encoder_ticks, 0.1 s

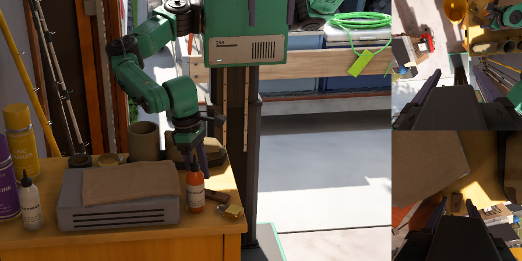R joints 75 44 -75 66 -94 81 -39, 547 -181 961, 11 18 -98, -86 51 0, 47. L joints 131 15 -79 79 129 -115 77, 391 8 1303, 0 0 -100, 0 -100 0, 80. Torso joints 806. Camera 1693 -286 1695, -88 7 -46, 9 100 -2
2902,2547,1200,2804,975,2965,1605,47,3544,2216,1145,2944,3514,739,2923,80,806

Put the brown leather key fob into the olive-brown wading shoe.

2882,2540,1194,2794,969,2941,1599,47,3544,2216,1145,2944,3514,739,2923,80,806
